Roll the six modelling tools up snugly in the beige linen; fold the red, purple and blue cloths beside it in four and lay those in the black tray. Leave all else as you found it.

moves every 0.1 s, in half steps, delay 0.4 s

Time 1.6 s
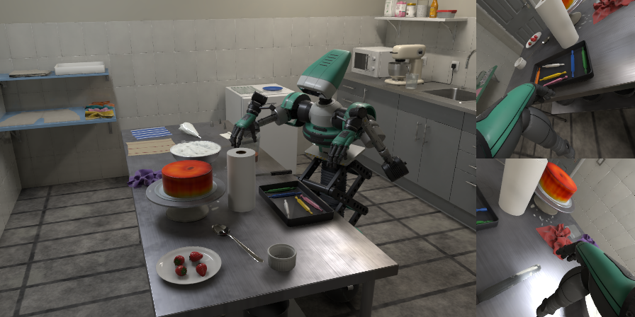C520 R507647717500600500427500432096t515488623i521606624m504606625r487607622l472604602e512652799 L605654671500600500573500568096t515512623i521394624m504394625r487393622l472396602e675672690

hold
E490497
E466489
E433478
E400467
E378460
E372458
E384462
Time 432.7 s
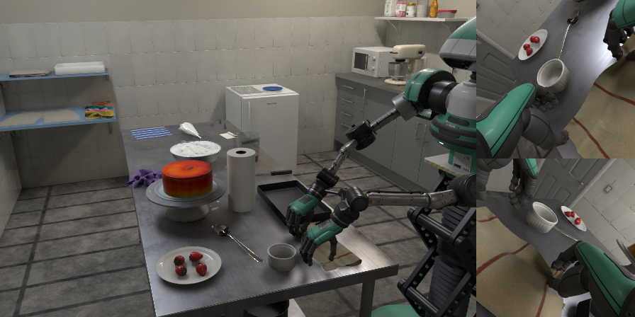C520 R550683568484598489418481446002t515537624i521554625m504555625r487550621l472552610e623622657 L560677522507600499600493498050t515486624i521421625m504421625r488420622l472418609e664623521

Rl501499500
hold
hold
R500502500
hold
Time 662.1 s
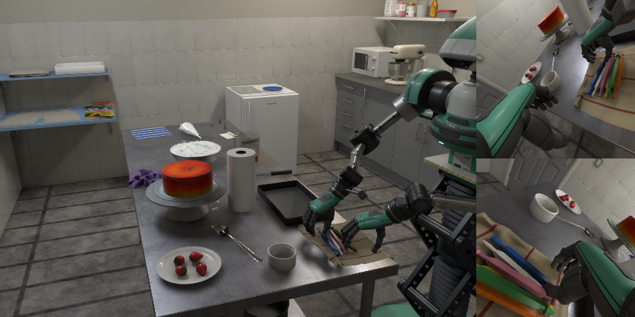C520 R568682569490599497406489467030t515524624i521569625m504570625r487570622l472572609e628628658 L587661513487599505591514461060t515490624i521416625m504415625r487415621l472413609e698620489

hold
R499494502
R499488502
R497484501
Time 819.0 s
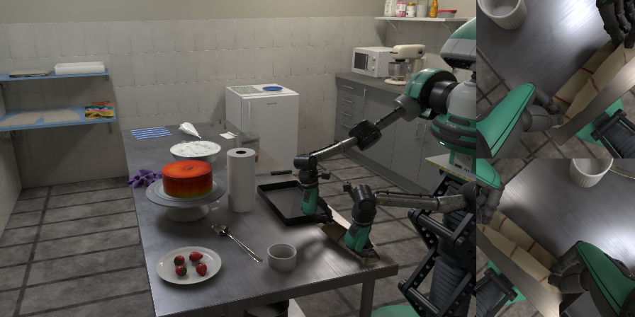C520 R577673577571568520445570455000t514540625i522551626m504548626r487546622l472549609e620615633 L599675534566568533571430504000t515459626i522448626m503451626r487453622l472451609e669625516

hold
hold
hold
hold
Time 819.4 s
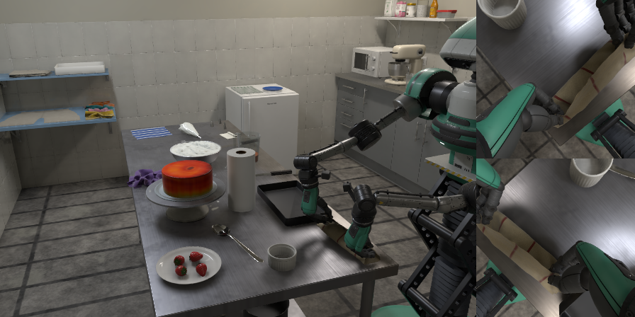C520 R577673577571568520445570455000t514540625i522551626m504548626r487546622l472549609e620615633 L599675534566568533571430504000t515459626i522448626m503451626r487453622l472451609e669625516

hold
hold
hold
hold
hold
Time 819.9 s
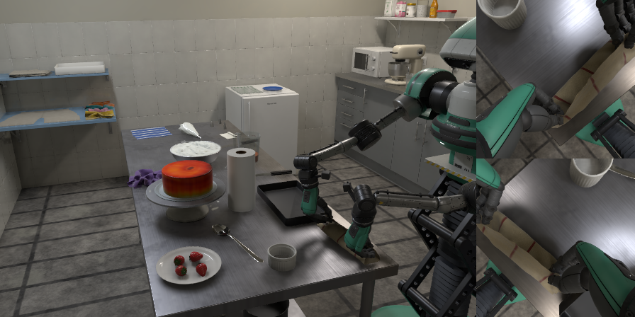C520 R577673577571568520445570455000t514540625i522551626m504548626r487546622l472549609e620615633 L599675534566568533571430504000t515459626i522448626m503451626r487453622l472451609e669625516

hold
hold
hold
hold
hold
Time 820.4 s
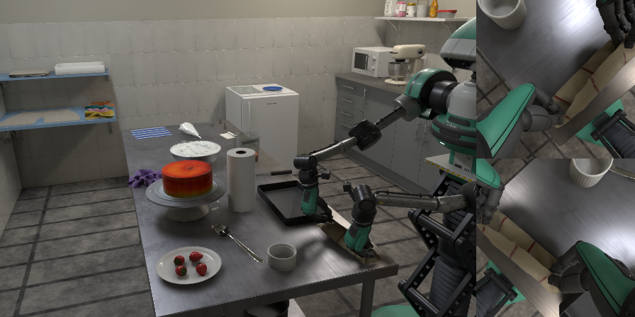C520 R577673577571568520445570455000t514540625i522551626m504548626r487546622l472549609e620615633 L599675534566568533571430504000t515459626i522448626m503451626r487453622l472451609e669625516

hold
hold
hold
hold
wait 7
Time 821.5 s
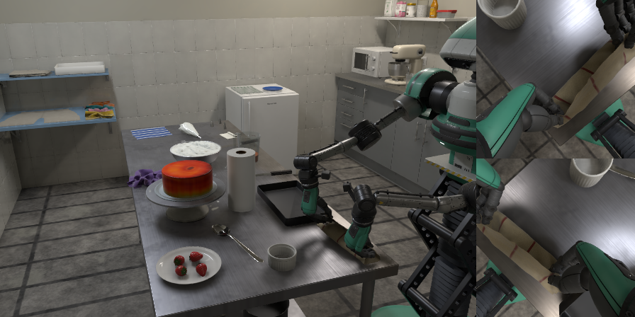C520 R577673577571568520445570455000t514540625i522551626m504548626r487546622l472549609e620615633 L599675534566568533571430504000t515459626i522448626m503451626r487453622l472451609e669625516

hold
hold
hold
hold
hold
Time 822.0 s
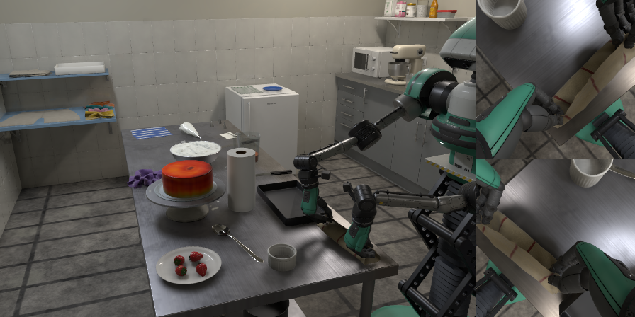C520 R577673577571568520445570455000t514540625i522551626m504548626r487546622l472549609e620615633 L599675534566568533571430504000t515459626i522448626m503451626r487453622l472451609e669625516

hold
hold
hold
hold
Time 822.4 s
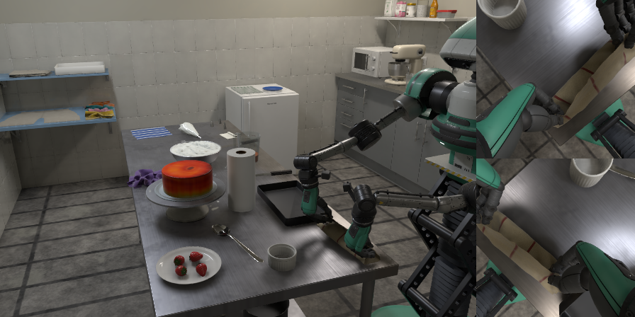C520 R577673577571568520445570455000t514540625i522551626m504548626r487546622l472549609e620615633 L599675534566568533571430504000t515459626i522448626m503451626r487453622l472451609e669625516

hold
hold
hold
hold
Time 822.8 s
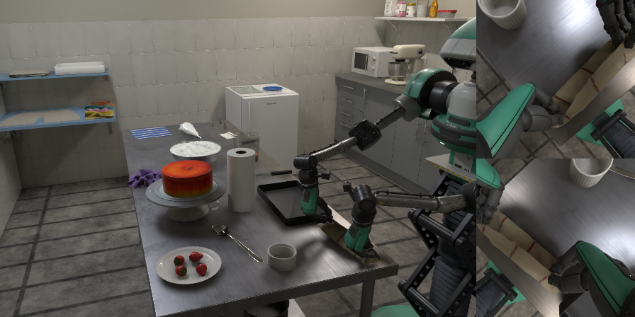C520 R577673577571568520445570455000t514540625i522551626m504548626r487546622l472549609e620615633 L599675534566568533571430504000t515459626i522448626m503451626r487453622l472451609e669625516

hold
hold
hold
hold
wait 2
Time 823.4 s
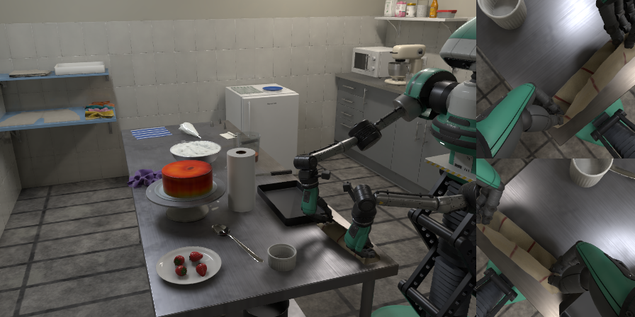C520 R577673577571568520445570455000t514540625i522551626m504548626r487546622l472549609e620615633 L599675534566568533571430504000t515459626i522448626m503451626r487453622l472451609e669625516

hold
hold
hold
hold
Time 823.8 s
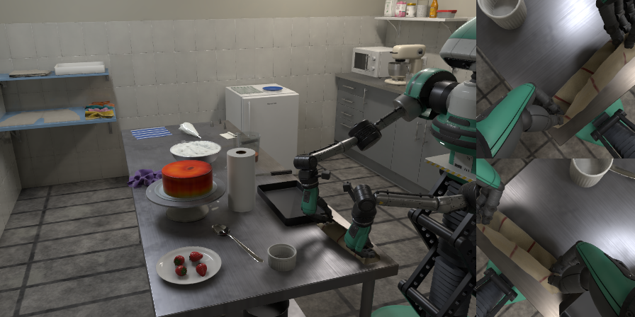C520 R577673577571568520445570455000t514540625i522551626m504548626r487546622l472549609e620615633 L599675534566568533571430504000t515459626i522448626m503451626r487453622l472451609e669625516

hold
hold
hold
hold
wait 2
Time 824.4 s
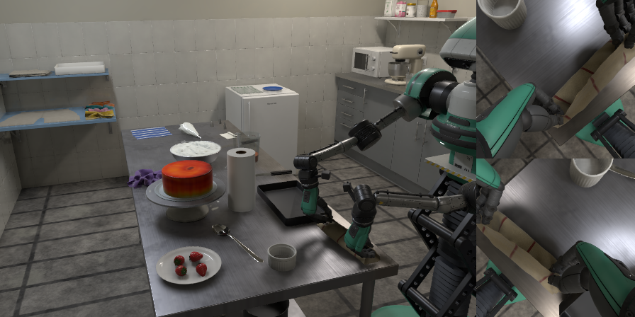C520 R577673577571568520445570455000t514540625i522551626m504548626r487546622l472549609e620615633 L599675534566568533571430504000t515459626i522448626m503451626r487453622l472451609e669625516

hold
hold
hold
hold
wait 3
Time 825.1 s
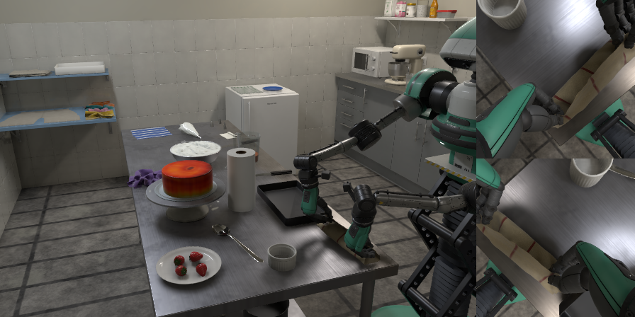C520 R577673577571568520445570455000t514540625i522551626m504548626r487546622l472549609e620615633 L599675534566568533571430504000t515459626i522448626m503451626r487453622l472451609e669625516

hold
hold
Le499494489
R500500500 L500500500
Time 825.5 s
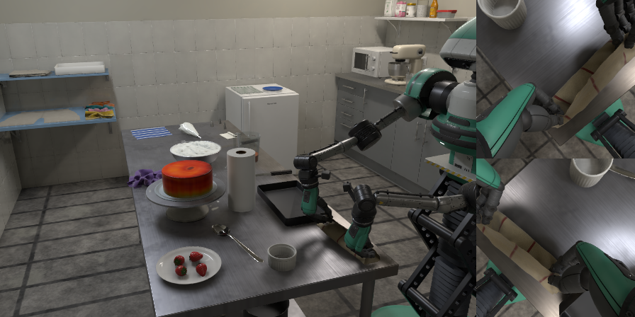C520 R577673577571568520445570455000t514540625i522551626m504548626r487546622l472549609e620615633 L599675534566568533571430504000t515459626i522448626m503451626r487453622l472451609e669625516

R500502500 L499500497e498492489
R498504499 Le499492491
R498504499 L499502497
R496504499 L498502499
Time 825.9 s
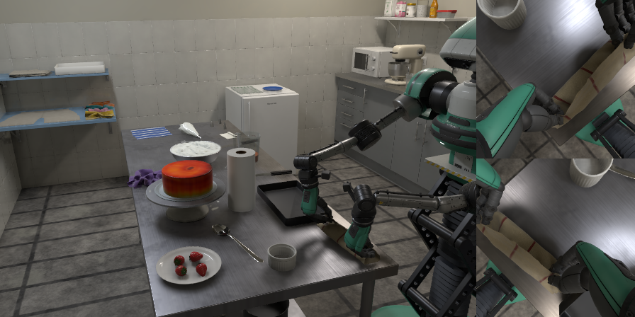C520 R577673577571568520445570455000t514540625i522551626m504548626r487546622l472549609e620615633 L599675534566568533571429504000t515459626i522448626m503451626r487453622l472451609e669625515

R498504499 L498502499
R498504499
hold
R500502500 L500500500
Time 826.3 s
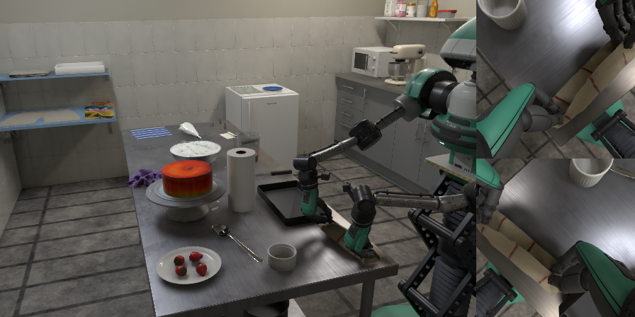C520 R577674576571568520445570455000t514540625i522551626m504548626r487546622l472549609e620614632 L599676533566568533571429504000t515459626i522448626m503451626r487453622l472451609e669623514

hold
hold
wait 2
L500500500499500502500
R498500499499502508500t501507498i499496499m500500499r500502500l500502500 L498502499495498507500t501486496i498508497m501503498r500498500l500499500
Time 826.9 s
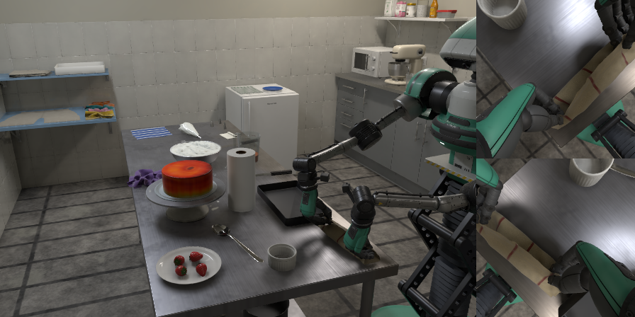C520 R576675576571568520445570455000t514540625i522551626m504548626r487546622l472549609e620614631 L599676533566568533571430504000t515459626i522448626m503451626r487453622l472451609e668623514

R496502499497504516500t501500499i499502500m500506500r500507500l500508500 L494504498492496512500t501496498i499499500m501496499r500493500l499494500
R496504501496504518500t501494499i499510500m500511500r500510500l500514500 L494506500490496516500t500507498i499494499m501491498r499483502l499487501
R496502499496504518500t501492499i500512500m500511500r500513500l500515500 L496504501492498516500t500510498i500490500m500491498r500489500l500486500
Ri500510499m500509500r500510500l500508500 L497502501494498511500t500512499i500487500m500489500r500493499l501491500
Ri500505499l501503500 L498500499t500506500i500494500m500493501r501498498l501496499
R500500500500500500500r500503500 Li500500499m500497501
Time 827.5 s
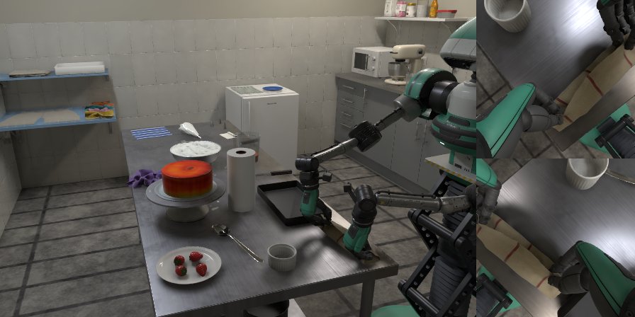C520 R575676576565574517438564455000t515538625i521553626m504554626r487552622l472556609e621617636 L597677533560574530576435509000t515459625i521446626m504447625r487445622l471445610e671625513

hold
hold
R498498499495502509500t500497500i500503500m500503499r500503500l500503500 L500498500499498510500t500503500i500498500m500497500r500496500l500497500
R496498499491502520500t500494500i500506500m500506499r500506500l500506500 L498498499495496521500t500506500i500494500m500494500r500493500l500494500
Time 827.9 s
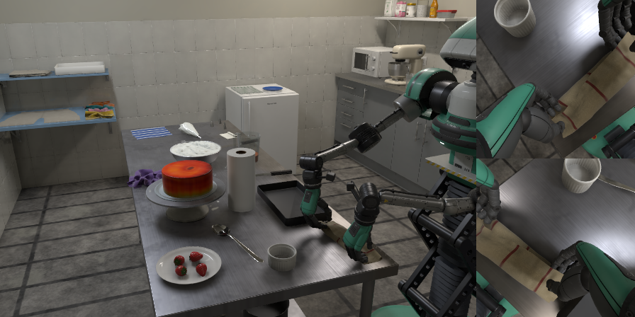C520 R575676576561577516435561455016t515531624i521563625m504562626r487562622l473564609e621619638 L597678533556578529579439511018t515469624i521436626m504437625r488438621l472436609e673627512

R497498497488504523500m500505500 L501498498493496525500t500505500
R499498497488504521500 L501498498494496523500
R498498499493502514500 L500498500497498516500
hold
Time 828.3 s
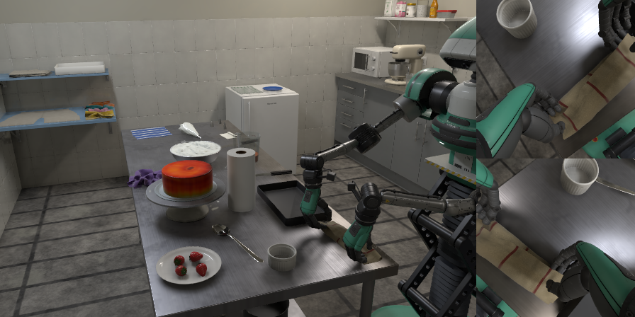C520 R574676575556582513431555454022t515529624i521565625m504565625r487566622l473567609e622621642 L596678533550582528583445513022t515472624i521435625m504435625r488434621l472433609e676629511

hold
hold
R499500497495502507500t500497500i500503500m500504500r500503500l500504500 L498500499500498506500t500503500i500498500m500497500r500498500l500497500
R497498497491504514500t500494500i500506500m500506500r500506500l500507500 L496498499497496516500t500506500i500494500m500494500r500494500l500494500
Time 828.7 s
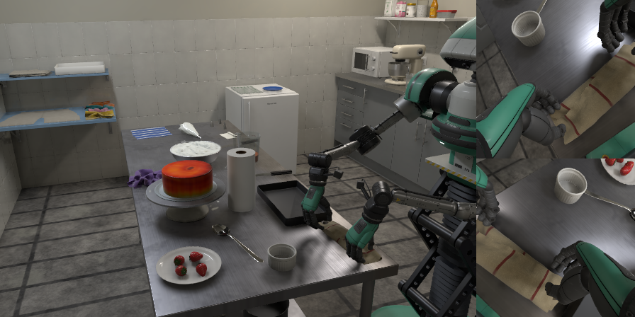C520 R573676575547588508424544452028t515525624i521569625m504568625r487569622l473570609e624624647 L596678533539588527588456516028t515474624i521432625m504432625r488431621l472430609e682631509

R497498497490504518500 L496496499495496520500
R498498499490504518500 L496494501495496520500
hold
L498500499499500504500
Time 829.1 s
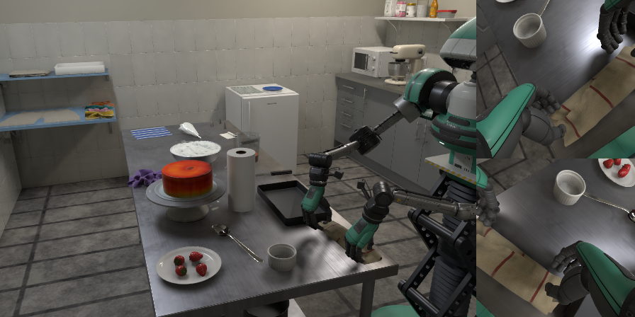C520 R573676574543590504422540452033t515523624i521571625m504571625r487572622l473574610e625625649 L595678532534590526590460517033t515477624i521429625m504429625r488428621l472427609e684632508

R499500497499500502500
hold
R500500500500500500500
Rt500503500i500498500m500497500r500497500l500498500e494494504 L502498501t500497500i500503500m500503500r500502500l500503500
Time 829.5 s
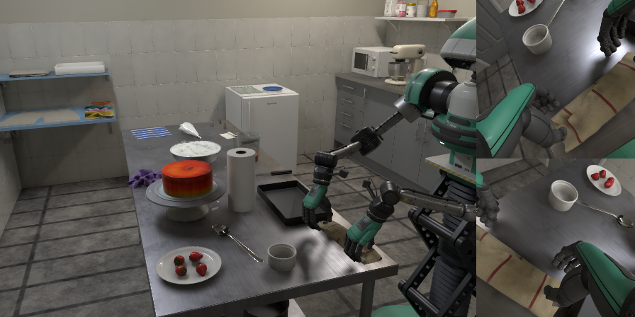C520 R572676574536593499418531452039t515520624i521575625m504574625r487575622l473577609e627627653 L594677532526593525593469520039t515480624i521426625m504426625r488425621l472424609e687633508

R500492500t500502500i500499500m500499500r500496500l500496500 L500494500i500501500m500501500r500504500
R500486500t500507500i500497500m500498500 L500488500t501493499i500503499m500502499
R500476500t500502500i500497500m500498500 L500478500t501500500i500501500m500501500
R500470500t500503500i500499500 L500470500t500497500i500502500m500502500
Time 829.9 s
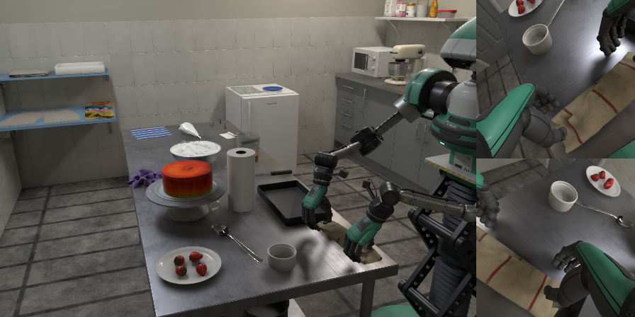C520 R572676574535594499418530451039t515520624i521574625m504573625r487574622l473577609e627627653 L594677532526593525593469520038t515480624i521426625m504426625r488425621l472424609e687633507

R500462500499498502500t500499500i500499500 L502462501499500502500t500502501i500500501
R503458503499496502500t500499500 L504456501497502501500t500499500
R507456505500492506500 L506454502494508504500t500501500i500501500
R510456508501486509500 L508454503492512506500
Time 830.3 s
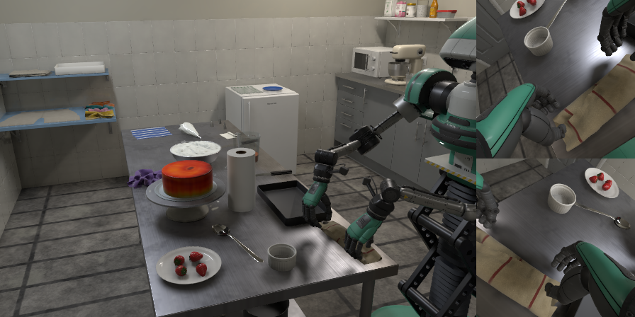C520 R572672574535594499418530452031t515524624i521571625m504571625r487571622l473573609e626626654 L594673532526593525593469520032t515476624i521429625m504429625r488429621l472427609e686633507

R515458512500480513500 L511458506489516509500
R520460515500476517500 L514460507486520510500
R524464517500472519500 L514460507485522512500
R526462517500472519500 L515460505485522514500
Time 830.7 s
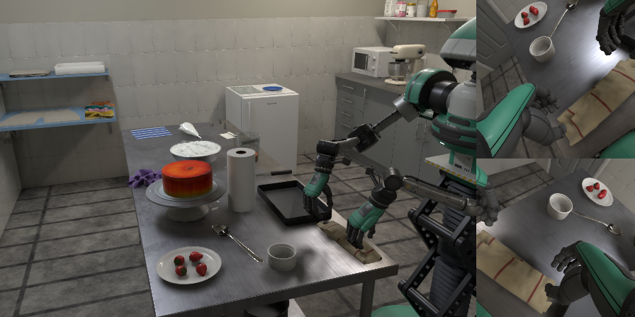C520 R573663575531595501420527447032t515524624i521571625m504570625r487571622l473573609e625624657 L595664532524595520595473516032t515476624i521429625m504430625r488429621l472427609e686631505

R523462519500472519500 L516462508485522514500
R523462519500472519500 L517462506485522514500
R524462517500470519500 L516462508485522514500
R526462517502472518500 L516460508483522513500
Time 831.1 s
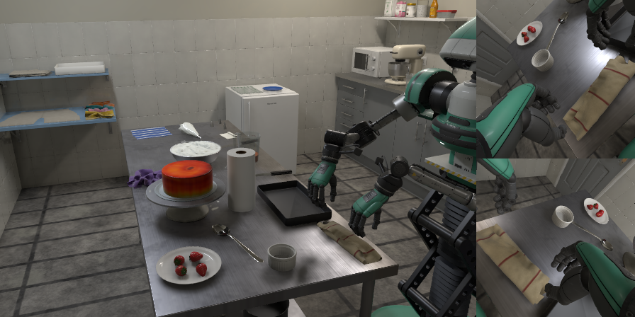C520 R577655578517598506428516432032t515524624i521571625m504570625r487571622l473573609e626623664 L597656533517598506598482504032t515476624i521430625m504430625r488429621l472427609e688630501

R526464517502472518500 L516460508483522511500
R526466517500472517500 L514462507485522512500e508482477
R522468516499474516500 L514466507488520511500
R516472514499480515500 L513470505489516509500
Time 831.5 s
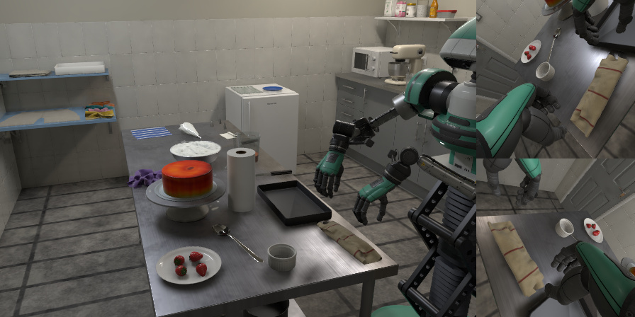C520 R581647582501600508442507419032t515524624i521571625m504570625r487571622l473573609e627621672 L600648534507599492599492490032t515476624i521430625m504430625r488429621l472427609e691628497

R514480509501486511500 L509478503491512507500
R509488505500490506500 L506486502494508504500
hold
hold
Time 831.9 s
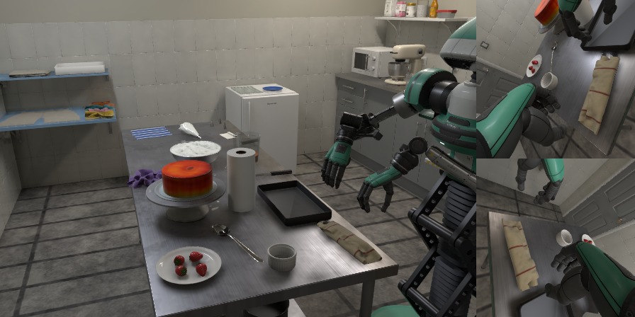C520 R585640585487599507457501410032t515524624i521571625m504570625r487571622l473573609e628618679 L603641535497598482597498476032t515476624i521430625m504430625r488429621l472427609e692625494

R500500500 L500500500
hold
hold
B500497500
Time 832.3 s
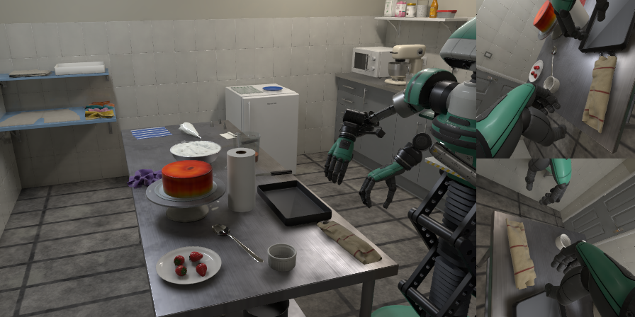C520 R586639586484599506461499408032t515524624i521571625m504570625r487571622l473573609e629617681 L604639535495598480596500473032t515476624i521430625m504430625r488429621l472427609e693624493

B501492500
B502485500
B503479500
B504473500
B505468500
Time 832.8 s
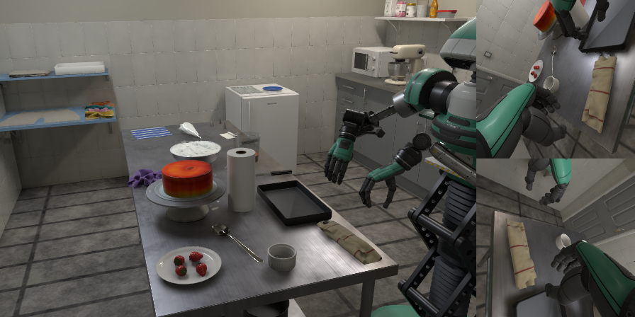C520 R586639587484599506461500408032t515524624i521571625m504570625r487571622l473573609e628617682 L603639536495598480596500473032t515476624i521430625m504430625r488429621l472427609e692624494

B506462500
B506457501
B507452501
B507448500
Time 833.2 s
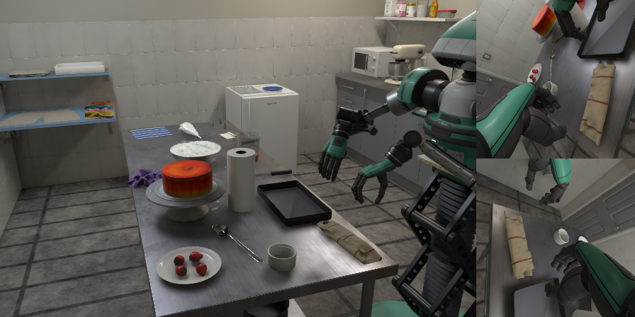C520 R580639598484599506461500408032t515524624i521571625m504570625r487571622l473573609e623617692 L597639548495598480596500473032t515476624i521430625m504430625r488429621l472427609e687624504

B508444500
B508440500
B509437500
B509435500
